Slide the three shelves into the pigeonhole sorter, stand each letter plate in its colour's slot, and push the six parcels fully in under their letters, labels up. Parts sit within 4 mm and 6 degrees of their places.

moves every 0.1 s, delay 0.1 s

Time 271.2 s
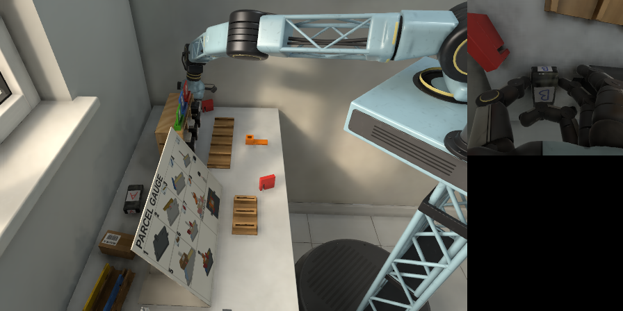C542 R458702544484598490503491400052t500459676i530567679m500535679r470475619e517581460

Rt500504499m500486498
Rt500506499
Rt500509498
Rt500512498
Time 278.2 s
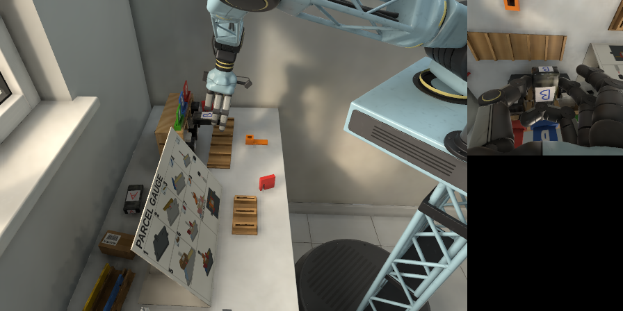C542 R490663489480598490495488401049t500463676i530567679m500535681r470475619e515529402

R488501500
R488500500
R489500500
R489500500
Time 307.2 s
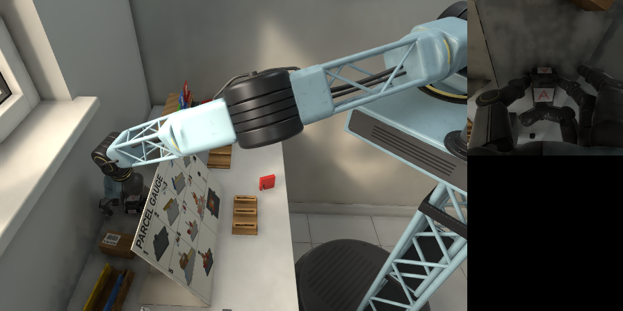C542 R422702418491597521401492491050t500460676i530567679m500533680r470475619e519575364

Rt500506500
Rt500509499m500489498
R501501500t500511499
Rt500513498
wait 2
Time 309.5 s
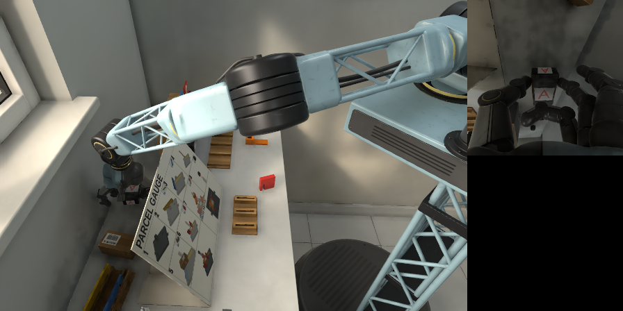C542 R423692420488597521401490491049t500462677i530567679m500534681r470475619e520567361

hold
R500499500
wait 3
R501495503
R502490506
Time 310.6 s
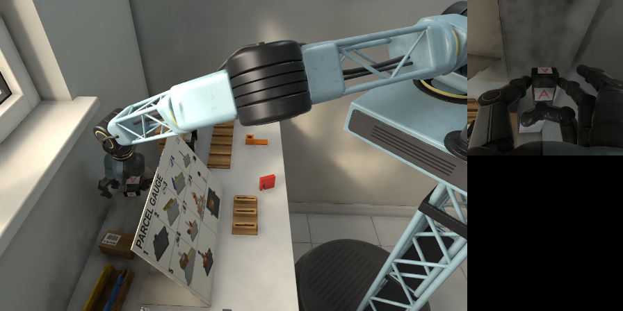C542 R424685424487597521401489490049t500462677i530567679m500534681r470475619e521561361

R504478513501499500500
R504478512502499500500e501481502
R503478512502498501500e501481502
R504478513
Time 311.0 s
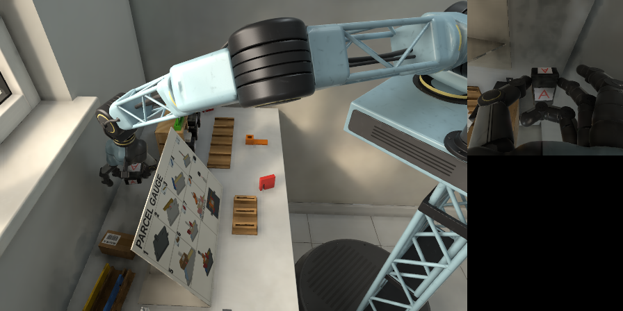C542 R426677429486596523401488488049t500462677i530567679m500534681r470475619e521554361

R505478512501499500500
R504478512501498500500
R504478511502498500500
R505478512502498500500
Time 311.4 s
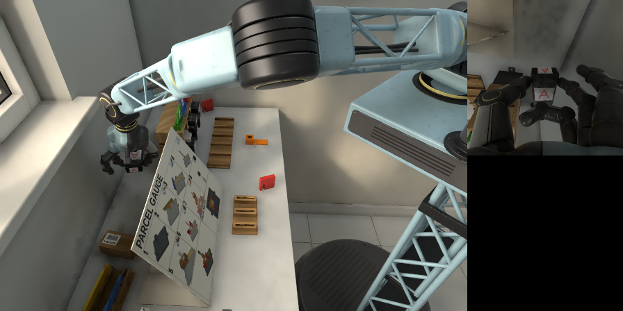C542 R427668434484596523402488485049t500462677i530567679m500534681r470475619e522546362

R504477511502498500500
R504477511501497500500
R504476511501497500500
R503476511502498500500
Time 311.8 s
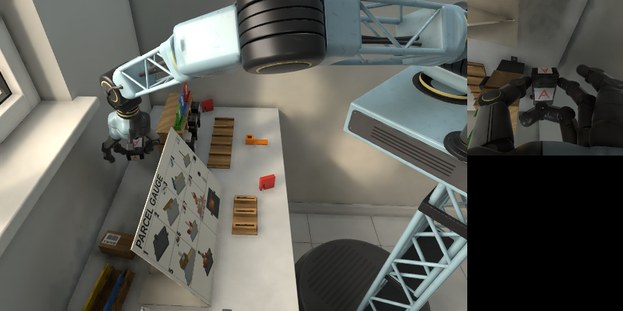C542 R429659438483596524403488481049t500462677i530567679m500534681r470475619e523540362

R504476511502498500500
R504477512502498500500
R507478513501497500500
R510479512501497500500e505478504
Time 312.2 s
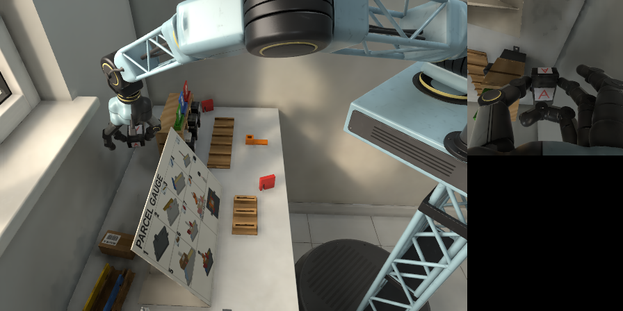C542 R430650443482595526403488478049t500462677i530567679m500534681r470475619e525533362

R513480511501497500500
R514482510501497499500
R515484510501497499500
R515483512502497499500
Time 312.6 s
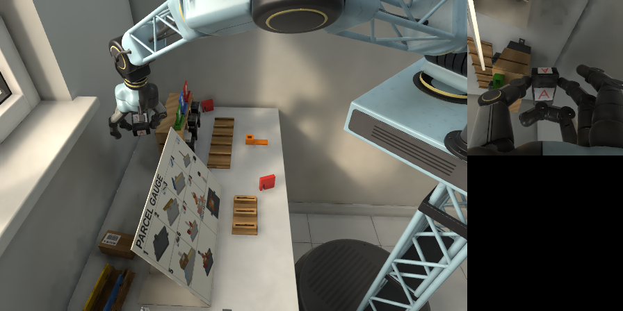C542 R435642447481595526404488473049t500462677i530567679m500534681r470475619e527525364

R516483513502497499500
R516483514501496499500
R516485514501496499500
R516485513501496499500
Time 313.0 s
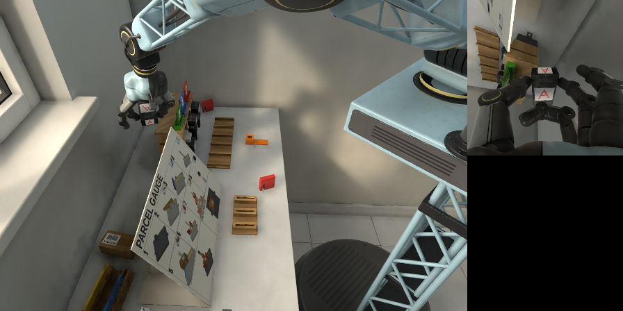C542 R441636453480594527406490468049t500462677i530567679m500534681r470475619e530517365

R517486511501496499500
R518487512501496499500
R520490512501495499500e509477510
R522492512501494500500e510475512
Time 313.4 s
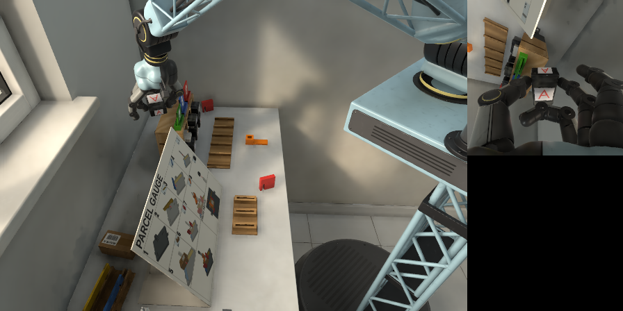C542 R448630457480594527408491462049t500462677i530567679m500534681r470475619e533510367

R523492511501494500500e511475512
R523491510501494500500e511477511
R522491509501494500500
R522491510501494500500
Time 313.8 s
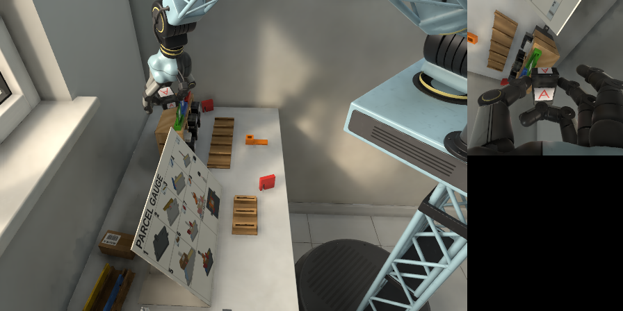C542 R457627462477594526412491454049t500462677i530567679m500534681r470475619e537499372

R522492510501494500500
R522492511501494500500
R522495510501493500500
R522497509501491500500
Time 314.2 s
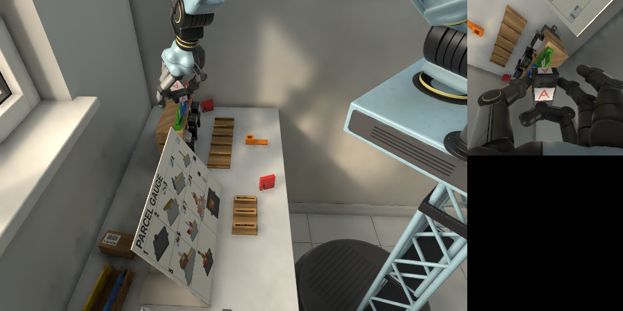C542 R466624466474593525416491446049t500462677i530567679m500534681r470475619e542490378

R523501508500490500500
R524504508500490500500
R526505507500490500500
R527504506500489500500
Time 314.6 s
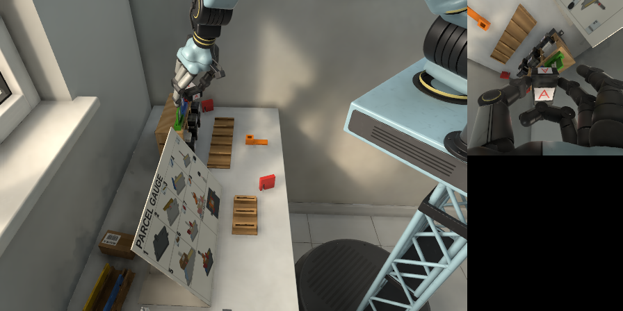C542 R475625469471593522424492435049t500462677i530567679m500534681r470475619e547480389

R526503505500489500500e518475547
R525504506500489500500e517478547
R520507504499489499500e512486541
R515512501499489499500e506494534
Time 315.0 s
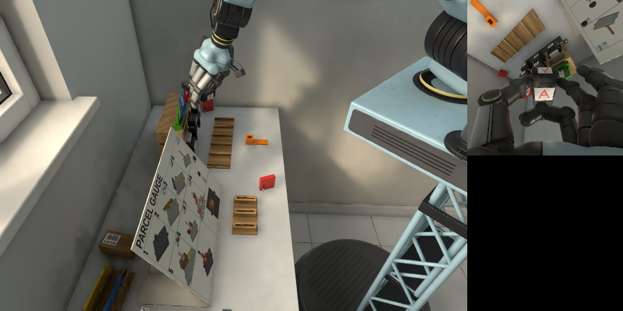C542 R485627471468593518435492424049t500462677i530567679m500534681r470475619e554470407

R509516498499489499500e500500529
R507518498499489498500
R507518498498489498500
R507518497498490498500
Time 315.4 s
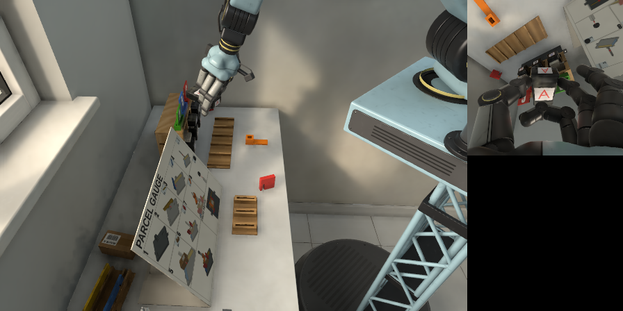C542 R489634470468594512448493415049t500462677i530567679m500534681r470475619e554470418

R508518498498490498500
R508519499499489498500
R507519498499489498500
R507520498499489498500
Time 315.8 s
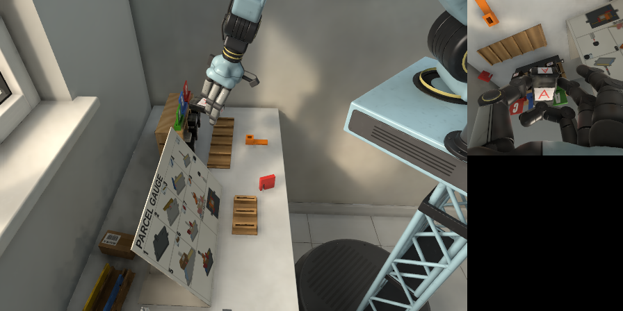C542 R492641469469595506460493408049t500462677i530567679m500534681r470475619e551473426

R505520498499490498500
R503518498499490499500
R502512499
hold
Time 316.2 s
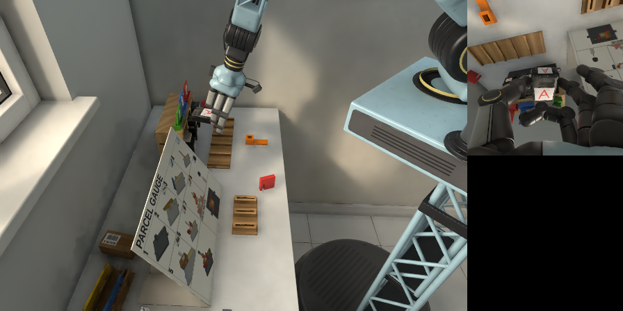C542 R494649468471596500474492404049t500462677i530567679m500534681r470475619e547478431

R501499500500499500500
hold
hold
R500500500
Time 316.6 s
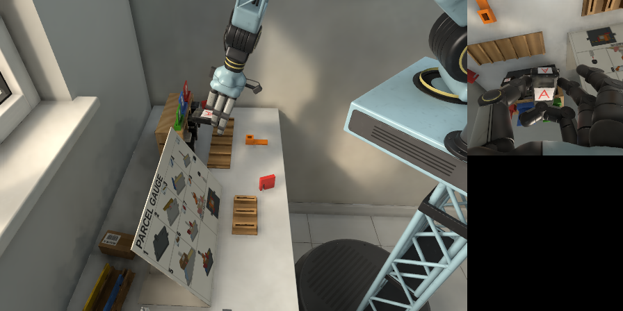C542 R494649468471596500475492403049t500462677i530567679m500534681r470475619e546478432

R501504500500498500500
R502511499500494500500
R502517499499491499500
R501519500499489499500
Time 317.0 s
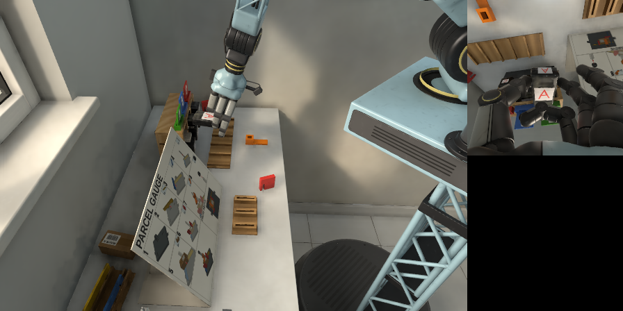C542 R494652468471596498480492402049t500462677i530567679m500534681r470475619e545480433

R500518499500489499500
R500519499500490499500
R498517499500493499500
R495514500
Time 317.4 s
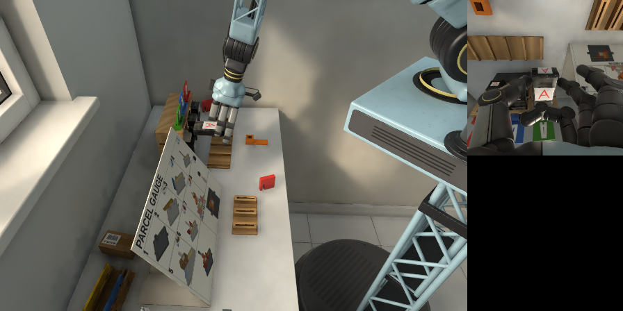C542 R494660467474596494494492401049t500462677i530567679m500534681r470475619e540486437

R494508500
hold
hold
hold
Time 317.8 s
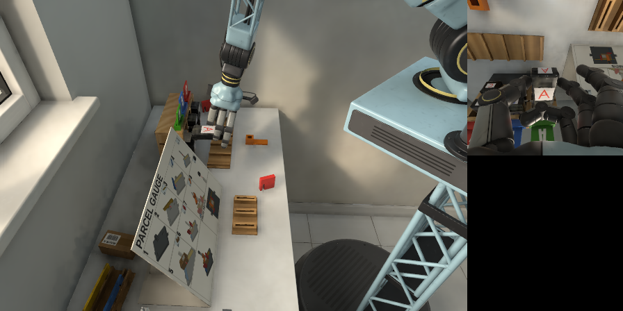C542 R493663468474596493496492400049t500462677i530567679m500534681r470475619e537490438

hold
hold
R498500500
R495500500
R491499500
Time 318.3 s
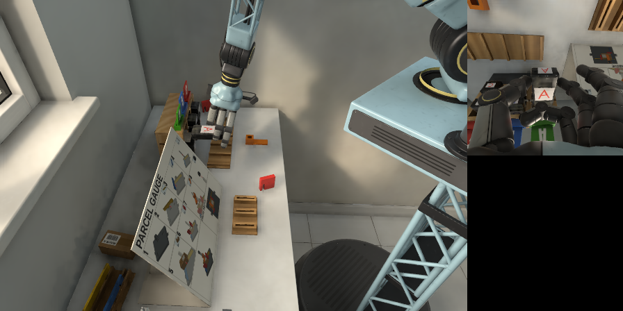C542 R492663468474596493496492400049t500462677i530567679m500534681r470475619e537490438

R489499500
R489499500
R489499500
R488499500
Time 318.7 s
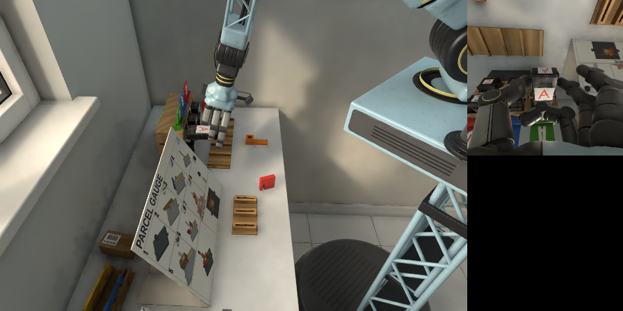C542 R488663467474596493496492400049t500462677i530567679m500534681r470475619e536491436

R488500500
R488500500
R489499501
R490499502
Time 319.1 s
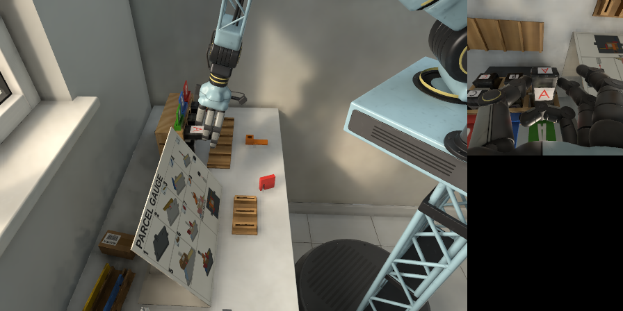C542 R483663467474596493496492400049t500462677i530567679m500534681r470475619e534493434

R489500502
R488500501
R488500500
R490499500
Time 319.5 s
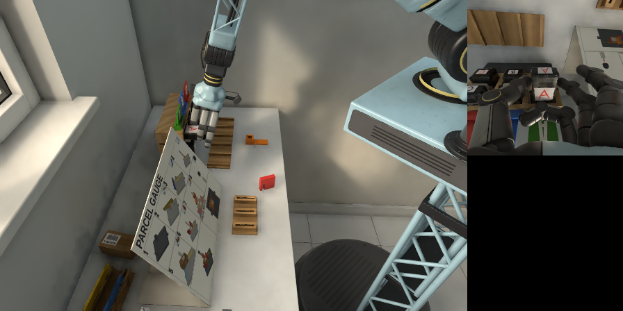C542 R478663468474596493496492400049t500462677i530567679m500534681r470475619e532494432

R494500500
R497500500
hold
hold
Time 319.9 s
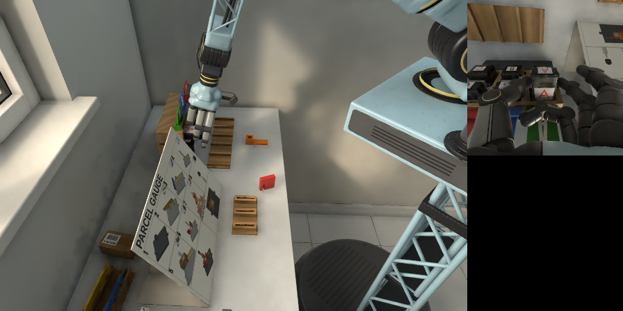C542 R476663468474596493496492400049t500462677i530567679m500534681r470475619e531496430

R500499500
hold
Rt500499498
R499501500t500498498
R498502500t500498498
R497502500t500503498
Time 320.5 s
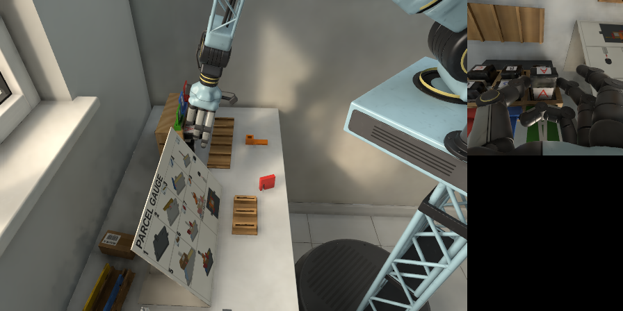C542 R476663468474596493496492400050t500458676i530567679m500531680r470475619e531496430

R496502500t500509499
R497502500t500508499
hold
hold
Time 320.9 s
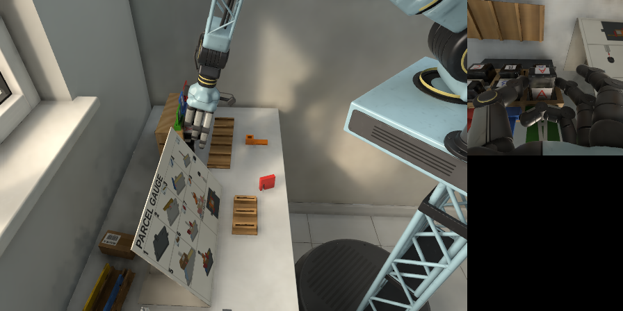C542 R474664468474596493496492400049t500457675i530567679m500529680r470475619e530497430

hold
hold
R500500500
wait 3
Rt500496500m500504500
Rt500494500
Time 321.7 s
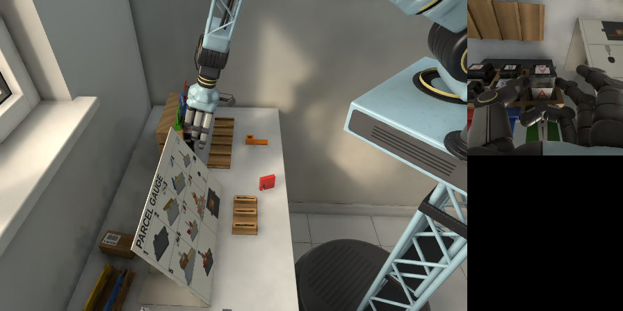C542 R474665468474596493496492400049t500457675i530567679m500529680r470475619e530497430

Rt500493500m500504500
Rt500497500m500503499
Rt500501500
Rm500503499
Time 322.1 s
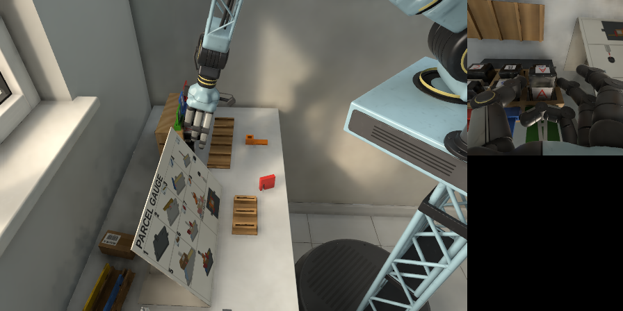C542 R474665468474596493496492400059t500451675i530567679m500534680r470475619e530497430

hold
Rm500503499
Rm500503499
Rt500501501m500503500
Rm500503500
hold
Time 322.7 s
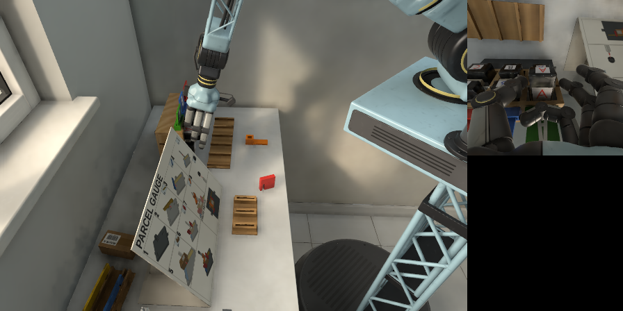C542 R474665468474596493496492400063t500453676i530567679m500539679r470475619e530497430

hold
R503500500
R506499500
R511499501
R514499501
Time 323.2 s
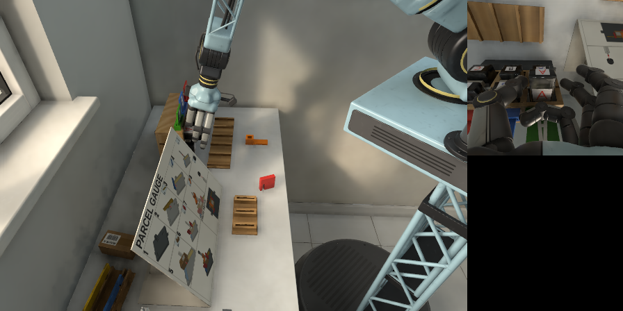C542 R476664468474596493495492400063t500454676i530567679m500540678r470475619e531497431

R515501500
R515502500
R513503500502500500500
R512503501504500499500
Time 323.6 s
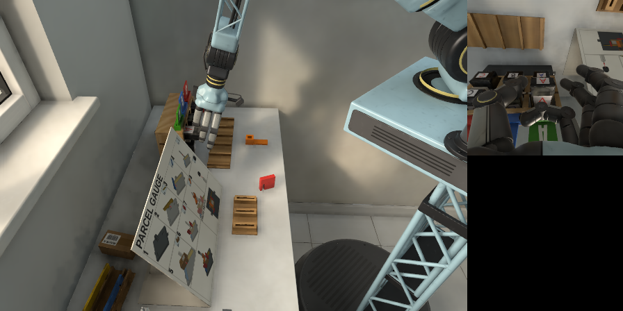C542 R481665468474596493496492400063t500454676i530567679m500540678r470475619e533495434

R508504501506500499500
R505505501506500499500
R503504501
hold
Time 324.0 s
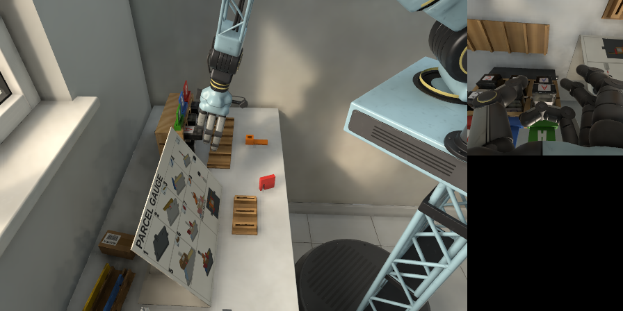C542 R484667468475597500495499400063t500454676i530567679m500540678r470475619e533494433

hold
hold
Rt500521500m500489501
Rt500519501m500490501
Rt500519501m500489501
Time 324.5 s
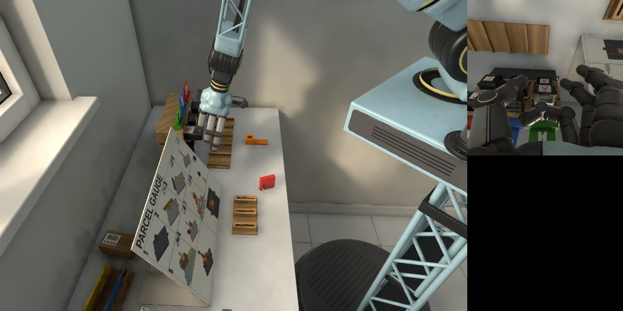C542 R485667469475597501495500400058t500457676i530567679m500538679r470475619e533494433

Rt500517499m500488499
Rm500487499
Rm500489499
hold
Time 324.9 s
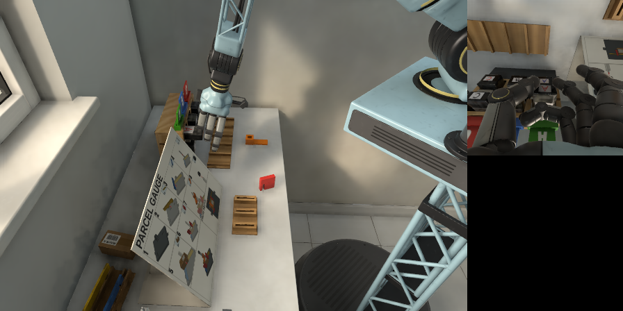C542 R485667469475597501495500400020t500480676i530567679m500523679r470475619e533494433

hold
hold
R499499500
R497499500
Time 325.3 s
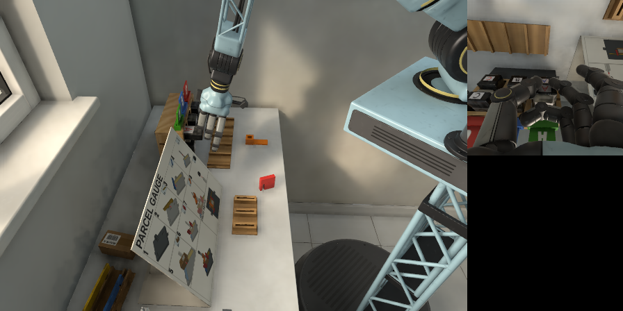C542 R485667469475597501495500400010t500483676i530567679m500517678r470475619e533494433

R494499501
R493500501
R491500501
R491500500
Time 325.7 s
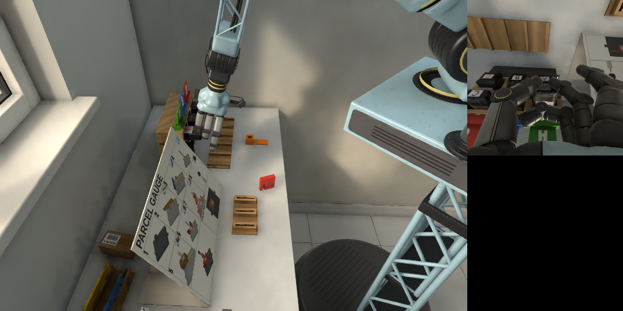C542 R482667469475597501495500400010t500483676i530567679m500517678r470475619e532495432

R490499500
R491499501
R491499501
R491500502
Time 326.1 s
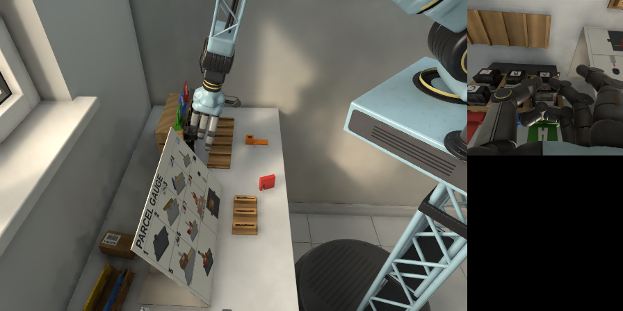C542 R478666469475597501495500400010t500483676i530567679m500517678r470475619e531496429

R490500501
R491500501
R492499500
R495499500
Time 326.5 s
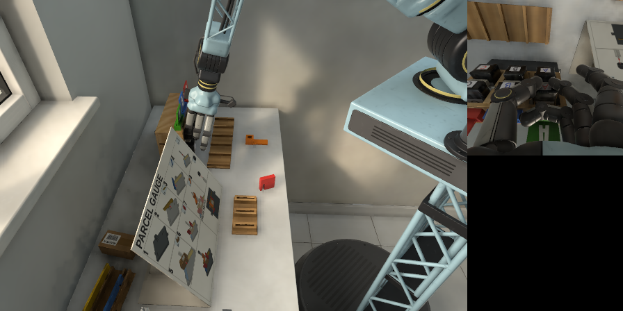C542 R475667469475597501495499400010t500483676i530567679m500517678r470475619e529498427

hold
R497499500m500500499
Rm500499499
Rt500500501
Rm500498499
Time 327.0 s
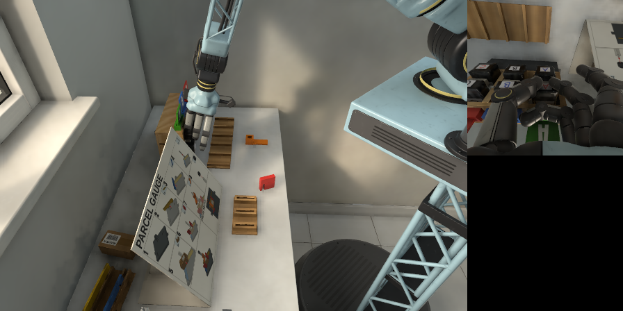C542 R474666469475597501495500400010t500484676i530567679m500517678r470475619e529499426

Rt500499501
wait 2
R501499500
R505498500
R511498500t500499499m500501501
R516499500m500501501
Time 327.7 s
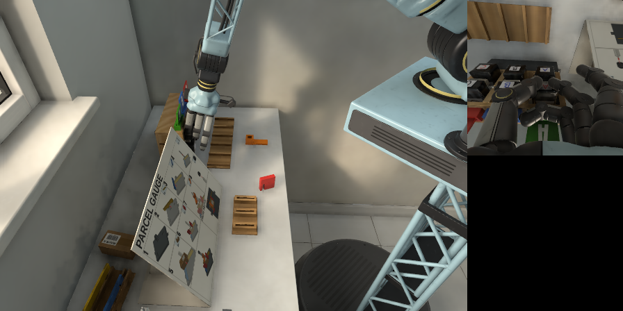C542 R475666469475597501495500400009t500483676i530567679m500516677r470475619e529498427

R518499501500500501500
R518498503500500502500
R518495505500500503500
R518494506500500503500
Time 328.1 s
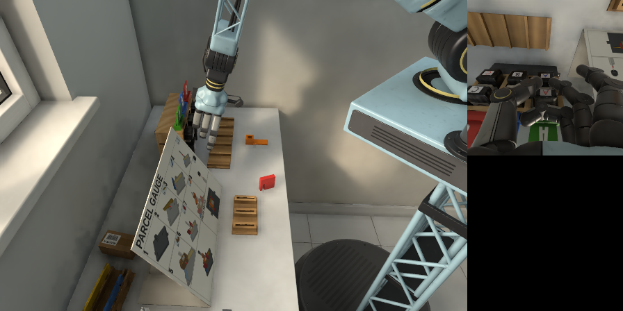C542 R481666469474596501495500400011t500483675i530567679m500517678r470475619e533494433

R518494506500500504500
R517495506500500504500
R515496505500500503500
R511497503500500502500
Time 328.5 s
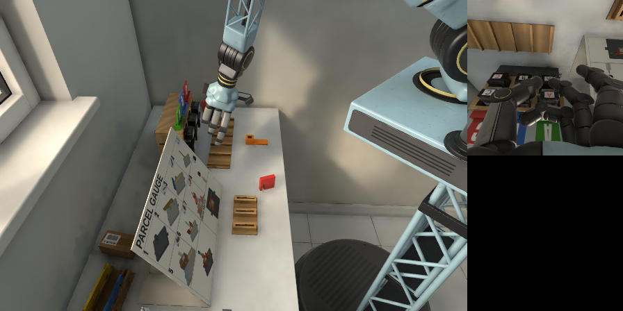C542 R488663472469595501495500400011t500483675i530567679m500517678r470475619e537490438

hold
hold
R500500501
hold
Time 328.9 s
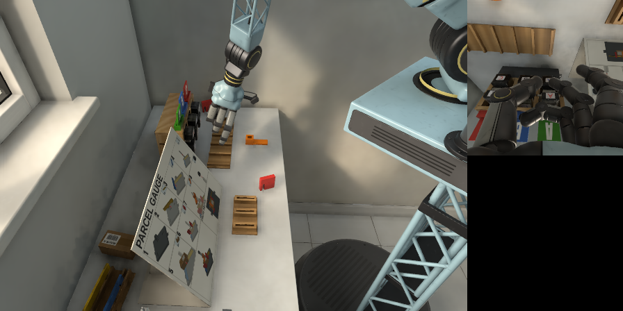C542 R491663473467594501495500400011t500483675i530567679m500517678r470475619e537489437

hold
hold
R502498503500500501500t500487501i500469501m500511500r500511528
R504497506500500502500t500484501i500466500m500514500r500549557
R507495510500500503500t500483500i500475499m500516500r500551550
